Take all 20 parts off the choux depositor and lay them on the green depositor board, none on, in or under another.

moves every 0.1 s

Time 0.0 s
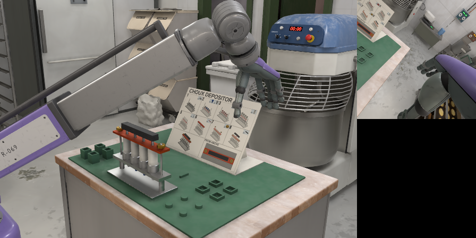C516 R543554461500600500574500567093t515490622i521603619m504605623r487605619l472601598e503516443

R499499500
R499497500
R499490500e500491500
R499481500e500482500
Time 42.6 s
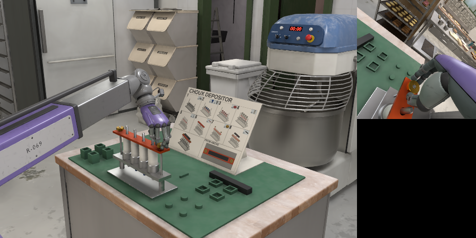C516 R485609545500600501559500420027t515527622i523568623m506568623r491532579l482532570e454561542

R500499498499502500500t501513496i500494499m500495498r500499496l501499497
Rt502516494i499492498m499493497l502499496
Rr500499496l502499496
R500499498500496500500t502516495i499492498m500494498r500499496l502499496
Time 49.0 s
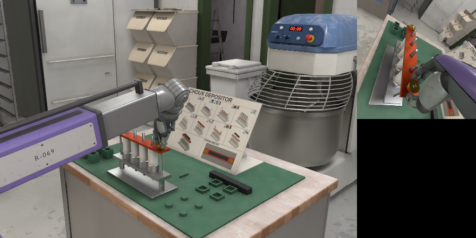C516 R486609545500600499478500598031t516525621i524571622m506571622r492528567l483531557e479562502

R498499498500558500500i500501500m500502500r499501506l499501505
R499498498500561499500t500498500m500502500l500500505
R500498499501562499500i500502500r499502507l500501509
R499498500501562499500r500502506l500501508
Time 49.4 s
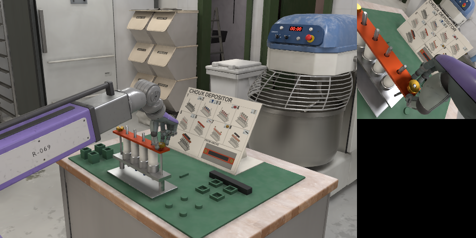C516 R485609544498600500556501583035t515523621i524572622m506573623r491530575l483531565e460562500

R499499500500562499500r500501503
R500499499499562498500i500500501r500501501
R500499499499562498500l500501502
R500498500499562498500
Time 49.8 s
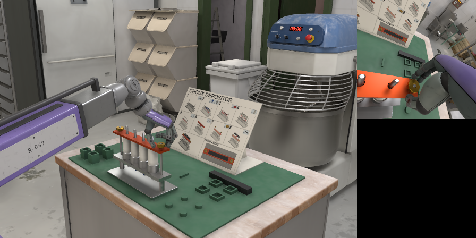C516 R485609544499600500599501514035t515523621i524573623m506573623r491531578l482532569e447562513

R501498500499562499500
R501498500499563499500t500501501i500496500m500499501
R500499499499563499500t500504501i500493500m500496501
R500499499499559500500m500495500l500500501
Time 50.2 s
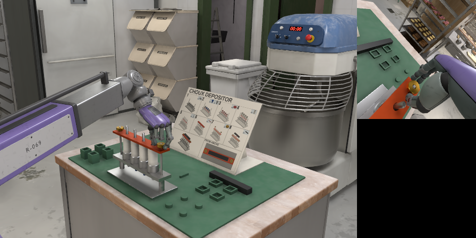C516 R485609544500600501576501435029t516525622i524568623m506571623r491532578l482532570e449561534

R500498499498539500500t500505500m500495500
Rt500504499i499495499m500498499
Rt501510497i499492498m500496498r500499496l501500498
Rt501512496i499492498m500496498l501499496
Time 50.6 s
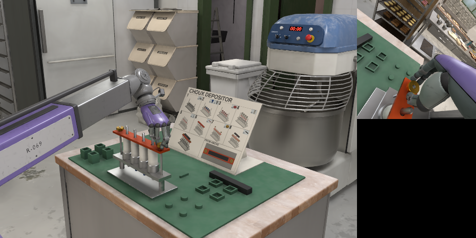C516 R485608545500600500559500419024t515527622i524566623m506566622r491531577l482532568e454561543

Rr500499496l502499496
R500499498501488500500t502513496i499491499m500496499r500499496l502499496
R500499498501467500500t502514495i498490498m500495498r500499496l501500496
R500499498501449500500t502515496i498489498m500494499r500499496l501499496
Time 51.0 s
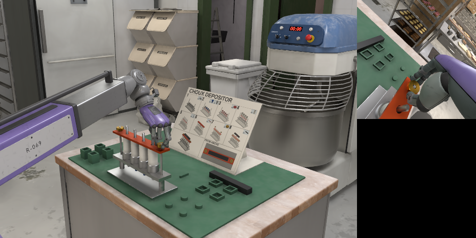C516 R485609545499600500579501438023t516528622i524566623m506565622r491530572l483531563e451561539

R500499498500442500500m500495499r500499496l501499496
R500499498500441500500t500514496m500496499r500499496l500500497
R499499499501440500500t499511497i499492498m500498499r500499496l500500498
R499499498502440500500t499508498i499493499m500500499r500499496l500501498
